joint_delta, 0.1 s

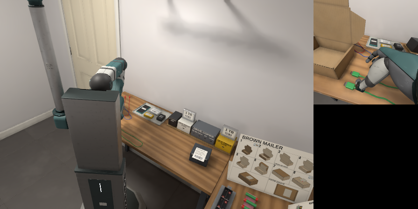R joints 5 87 138 -93 47, 345 9 67, 36 41 -84, 76 -66 1, 43, tips 15 7 120, 15 87 122, 7 44 75. Torso joints 868. Base. Camera -844 -289 1005, 84 -1 -54, 3 -100 6

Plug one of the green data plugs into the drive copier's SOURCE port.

R511531471517468485t501511487i501489486m500500500 B500500500
